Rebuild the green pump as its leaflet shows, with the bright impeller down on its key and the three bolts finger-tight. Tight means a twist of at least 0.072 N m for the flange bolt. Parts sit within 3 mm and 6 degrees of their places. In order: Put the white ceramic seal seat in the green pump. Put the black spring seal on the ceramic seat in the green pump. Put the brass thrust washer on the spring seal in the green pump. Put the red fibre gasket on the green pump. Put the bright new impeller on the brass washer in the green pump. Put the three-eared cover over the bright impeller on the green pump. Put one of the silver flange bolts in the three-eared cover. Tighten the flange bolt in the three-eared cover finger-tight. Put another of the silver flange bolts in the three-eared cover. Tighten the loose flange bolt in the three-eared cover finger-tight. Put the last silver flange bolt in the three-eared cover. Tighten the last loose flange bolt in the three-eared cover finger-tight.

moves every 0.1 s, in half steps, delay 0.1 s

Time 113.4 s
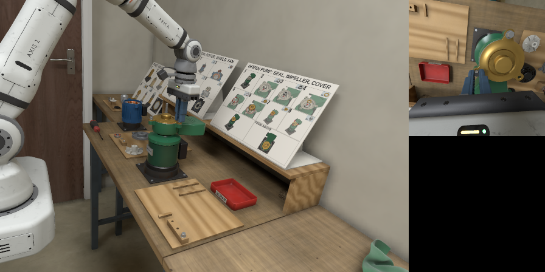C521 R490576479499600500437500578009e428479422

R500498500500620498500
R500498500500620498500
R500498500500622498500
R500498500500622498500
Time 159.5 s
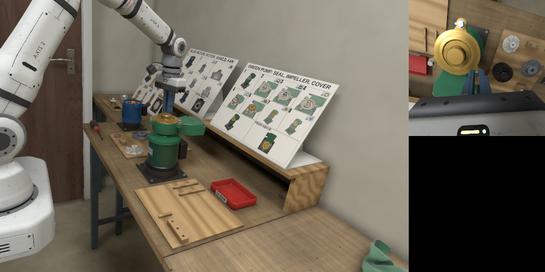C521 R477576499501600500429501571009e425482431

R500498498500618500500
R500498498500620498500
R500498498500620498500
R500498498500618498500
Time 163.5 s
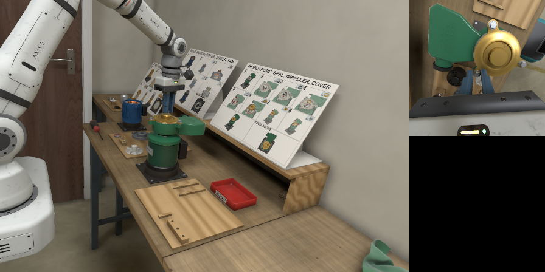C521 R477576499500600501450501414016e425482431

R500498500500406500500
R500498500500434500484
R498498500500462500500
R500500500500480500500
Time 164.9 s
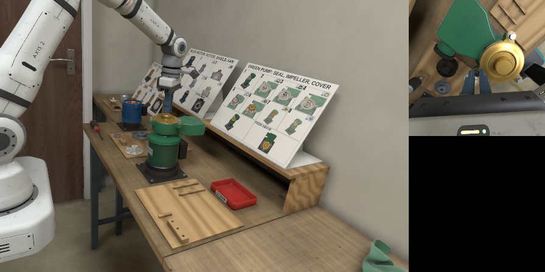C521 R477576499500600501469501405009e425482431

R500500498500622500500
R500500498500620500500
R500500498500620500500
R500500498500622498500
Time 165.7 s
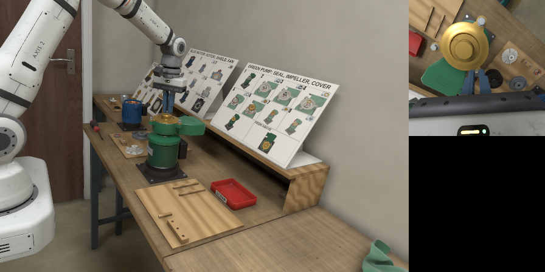C521 R477576499501600500413501550009e425482431

R500500498500622500500
R500500498500622500500
R500500498500620498500
R500500498500620498500
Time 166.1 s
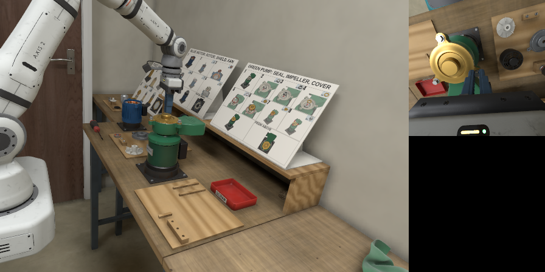C521 R477576499500600500470500595009e425482431

R500500498500620500500
R500500498500622500500
R500498498500622500500
R500498498500622498500
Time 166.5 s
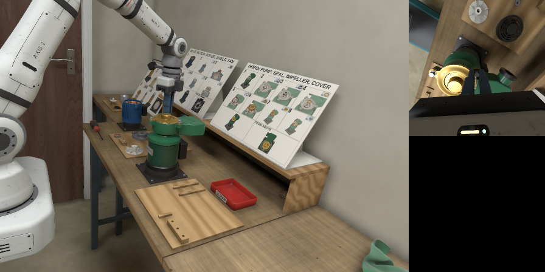C521 R477576499500600500550500587009e425482431

R500498498500620498500
R500498498500620498500
R500498498500616500500
R500498498500598500500
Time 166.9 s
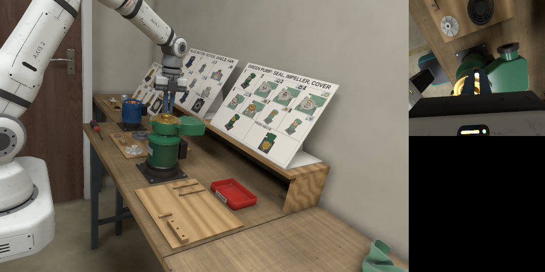C521 R477576499499600500599500510009e425482431

R500498498500574500500
R500498498500548500500
R500498498500528500515
R500498498500504500507
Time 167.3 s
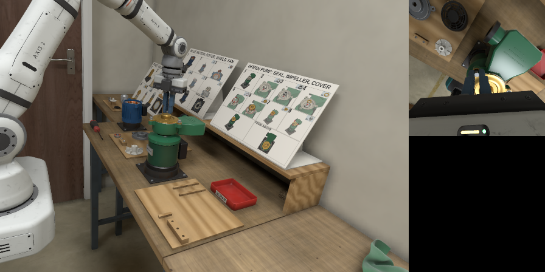C521 R477576499499600501593501464009e425482431

R500498498500482500500
R500498498500448500500
R500500500500420500500
R500500500500398500500
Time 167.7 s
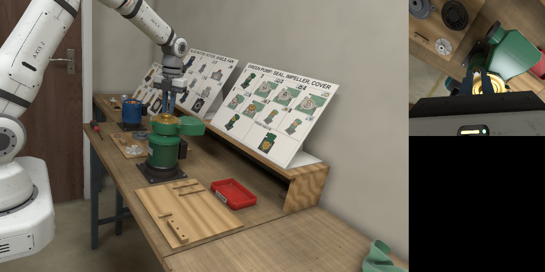C521 R477576499499600501597501477016e425482431

R500500500500386500500
R500500500498380500500
R500500500498380502500
R500500500500380502500
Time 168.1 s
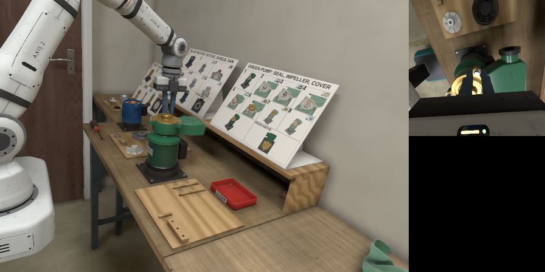C521 R477576499500600500587500550016e425482431

R500498500500380502500
R500498500500378500500
R500500500500378500500
R500500500500378502500
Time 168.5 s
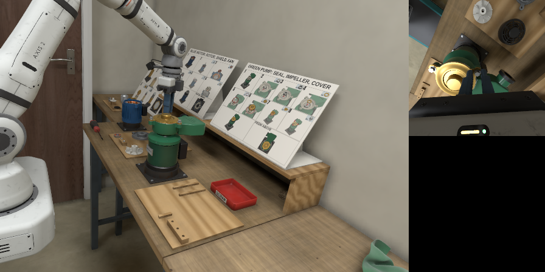C521 R477576499500600500511500599016e425482431

R500500500498380502500
R500500500498380500500
R500500500500380500500
R500498498500378502500
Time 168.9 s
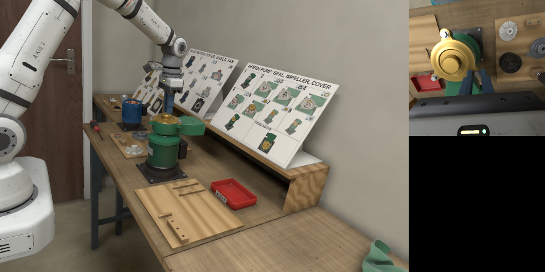C521 R477576499500600499442501581016e425482431

R500500500500378502500
R500502500500380502500
R498500500500380500500
R500500500500380500500
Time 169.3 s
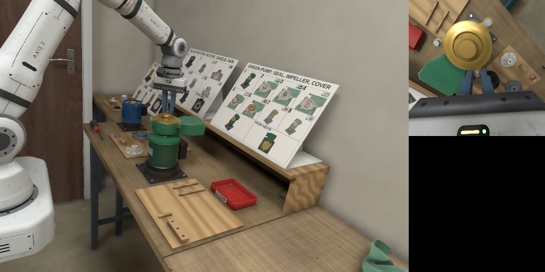C521 R477576499500600500400500501016e425482431

R500500500500378500500
R500500500500380502500
R500500500500380502500
R500500500500380500500
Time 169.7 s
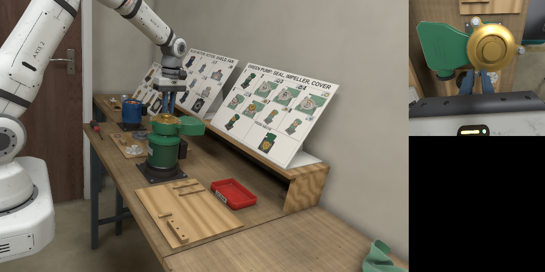C521 R477576499500600501425501433016e425482431

R500500500500382500500
R498498500500406500500
R498498500500434500484
R500500500500462500500
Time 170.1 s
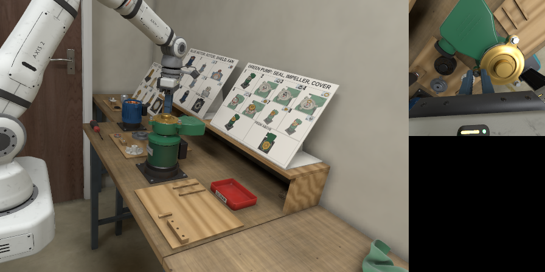C521 R477576499500600501498501400016e425482431

R500500500500480500500
R500500498
hold
hold
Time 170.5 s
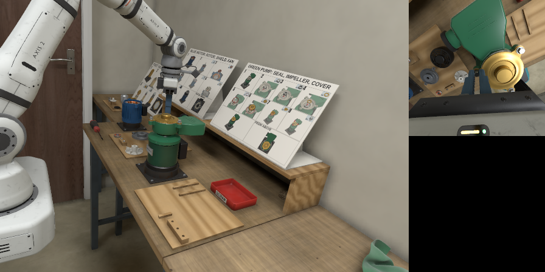C521 R477576499500600501512501401009e425482431

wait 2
R500500498500538500500
R500500498500578500500
R500500498500608500500
R500500498500616500500
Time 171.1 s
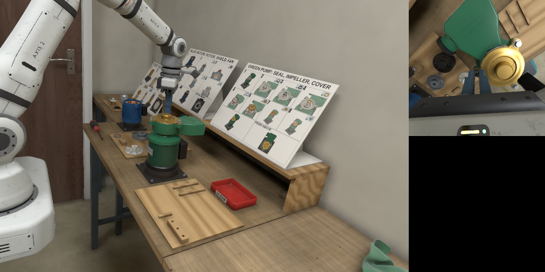C521 R477576499500600501487501401009e425482431

R500500498500622498500
R500500498500622498500
R500500498500622500500
R500500498500620500500
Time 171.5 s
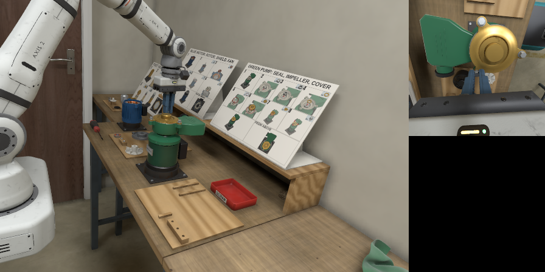C521 R477576499501600501419501442009e425482431

R500500498500620500500
R500500498498620500500
R500500498498622500500
R500500498500622498500
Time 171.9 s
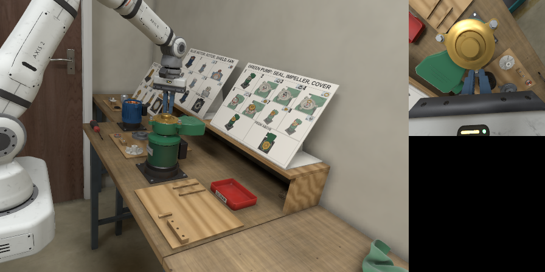C521 R477576499500600500405500531009e425482431

R500500498500622498500
R500500498500620498500
R500500498500620500500
R500500498500620500500
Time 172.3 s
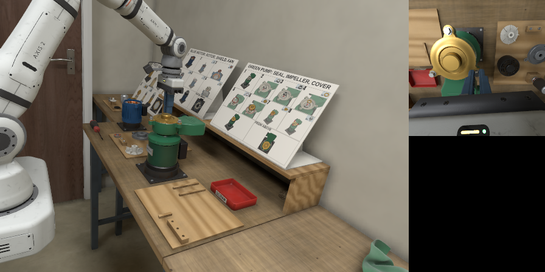C521 R477576499500600500459500591009e425482431

R500500498500622498500
R500498498500622498500
R500498498500620498500
R500498498500620500500
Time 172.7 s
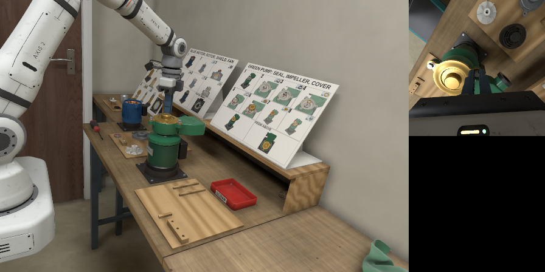C521 R477576499500600500541500591009e425482431

R500498498500622500500
R500498498500622498500
R500498498500620498500
R500498498500616498500
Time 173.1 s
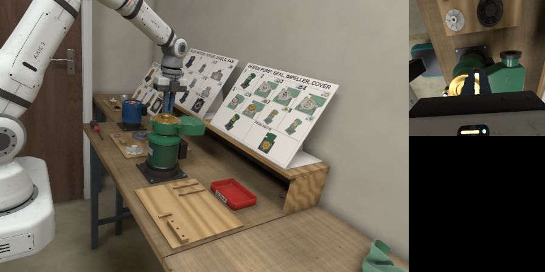C521 R477576499499600500592501540009e425482431

R500498498500598500500
R500498498500574500500
R500498498500548500500
R500498498500528500515
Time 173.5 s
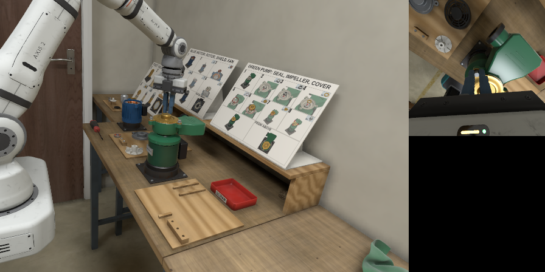C521 R477576499499600500596501474009e425482431

R500498498500504500507
R500498498500482500500
R500498500500448500500
R500500500500420500500
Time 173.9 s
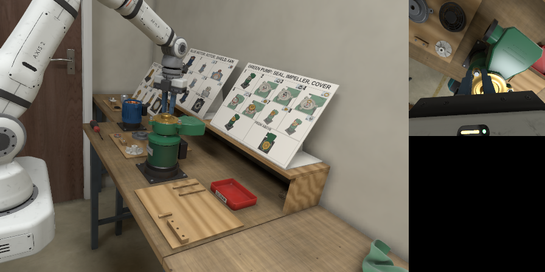C521 R477576499499600500594501467023e425482431

R500500500500398500500
R500500500500386500500
R500498500500380502500
R500498500500380502500
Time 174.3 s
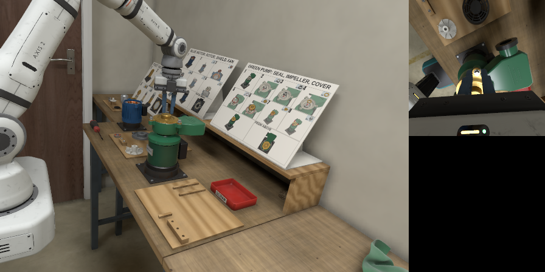C521 R477576499500600500595500531016e425482431

R500500500500380502500
R500500500500380500500
R500500500500378500500
R500498500500378500500
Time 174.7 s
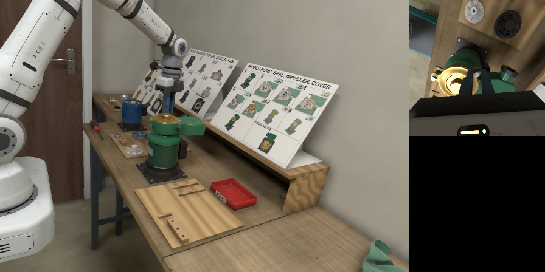C521 R477576499500600500532500595016e425482431

R500500500498378500500
R500500500498380500500
R500500500498380502500
R500498500500380502500
